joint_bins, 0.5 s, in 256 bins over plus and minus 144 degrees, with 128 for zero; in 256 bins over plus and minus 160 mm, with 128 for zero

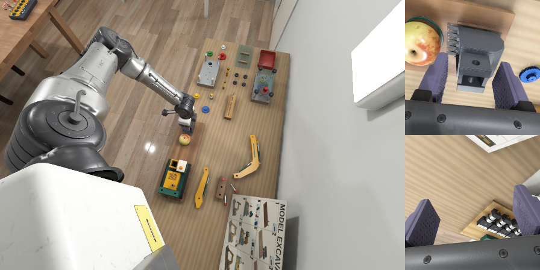R joints -57 2 0 142 0 -86 1, 60 -240 210, -2 -1 -100, 2 -100 1, 94. L joints 38 64 -95 93 55 -43 2, 315 429 94, 0 0 -100, 69 73 0, 58. Torso joints 614. Base. Head 61 69. Camera 187 49 937, 18 31 -93, 87 -49 0

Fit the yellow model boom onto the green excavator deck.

128 128 128 128 128 128 128 255 132 126 127 133 127 122 117 156 128 128 128 128 128 128
